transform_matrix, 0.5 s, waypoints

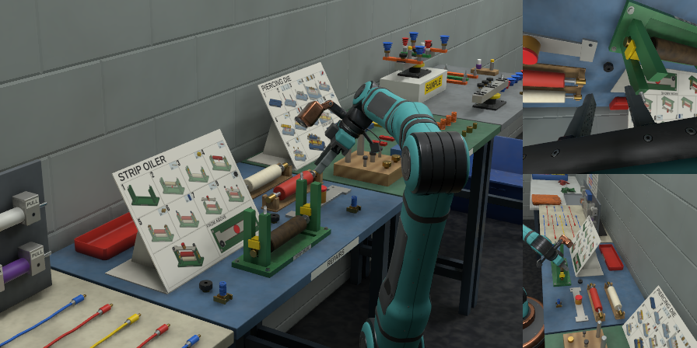R 317 -267 991, 57 15 -81, -25 97 0, 43. Base. Camera -168 1783 1724, 28 -90 -34, -95 -30 0
matrix: -0.780 -0.253 0.573 0.317 -0.204 0.967 0.150 -0.267 -0.592 0.000 -0.806 0.991; gripper: 0.043
base: 0.000 0.000 0.000

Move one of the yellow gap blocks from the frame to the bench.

matrix: -0.659 0.233 0.716 0.321 0.154 0.973 -0.174 -0.199 -0.737 -0.004 -0.676 0.993
